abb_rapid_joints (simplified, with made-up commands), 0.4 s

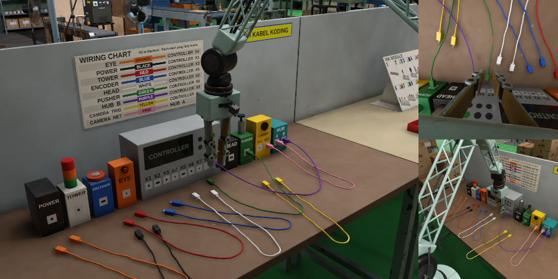R joints 73 46 103 -3 28 23, 251 -771 957, -1 -6 -100, 100 -7 0, 27. Torso joints 230. Base. Camera 1041 232 1540, -56 -74 -37, -79 61 -2
MoveAbsJ [73.4,46.3,102.6,-3.0,27.7,23.0], v10, fine, tool0;
g_MoveTo 27.2;
Set_torso [230.1];
Set_base [0.0,0.0,0.0];

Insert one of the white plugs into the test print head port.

MoveAbsJ [69.8,46.2,105.3,-3.7,25.8,31.1], v150, fine, tool0;
Set_base [-0.2,0.0,0.0];
